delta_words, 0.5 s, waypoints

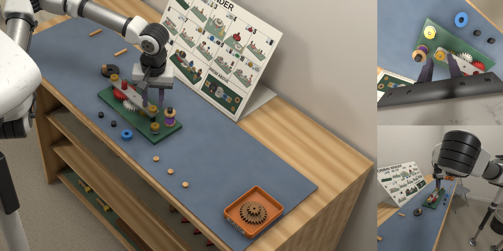R -43 1136 1181, 0 100 0, -100 0 6, 33. Base. Camera 1235, 4 72 69, 100 -5 0

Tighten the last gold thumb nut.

R left 1 down 17 near 1 ccw 46 B500500500
